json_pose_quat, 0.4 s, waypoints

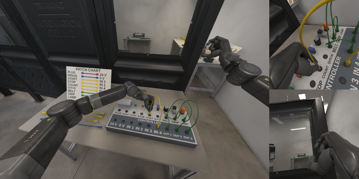R 634 -380 1266, 88 44 -19, 41 -47 78, 12, tips 17 28 107, 17 67 108, 6 43 74, -10 40 66, -21 39 60. L 504 -108 909, -24 -20 -95, -60 80 -2, 0, tips 15 -36 125, 16 -53 126, 6 -45 63, -10 -43 56, -22 -42 51. Base. Head 0 34. Camera 107 -2 1383, 79 0 -61, 0 -100 0
{"right": {"position": [0.634, -0.380, 1.266], "rotation": [0.146, 0.593, 0.495, 0.618], "gripper": 0.012, "thumb": [0.017, 0.028, 0.107], "index": [0.017, 0.067, 0.108], "middle": [0.006, 0.043, 0.074], "ring": [-0.010, 0.040, 0.066], "little": [-0.021, 0.039, 0.060]}, "left": {"position": [0.504, -0.108, 0.909], "rotation": [0.144, 0.309, -0.938, 0.057], "gripper": 0.000, "thumb": [0.015, -0.036, 0.125], "index": [0.016, -0.053, 0.126], "middle": [0.006, -0.045, 0.063], "ring": [-0.010, -0.043, 0.056], "little": [-0.022, -0.042, 0.051]}, "base": [0.000, 0.000, 0.000], "head": [-0.001, 0.601]}

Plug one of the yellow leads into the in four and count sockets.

{"right": {"position": [0.634, -0.381, 1.265], "index": [0.017, 0.067, 0.107], "middle": [0.006, 0.044, 0.074], "little": [-0.021, 0.039, 0.059]}, "left": {"position": [0.504, -0.109, 0.897], "rotation": [0.145, 0.309, -0.938, 0.056], "thumb": [0.016, -0.051, 0.120], "index": [0.019, -0.039, 0.121], "little": [-0.021, -0.041, 0.051]}, "head": [-0.003, 0.601]}
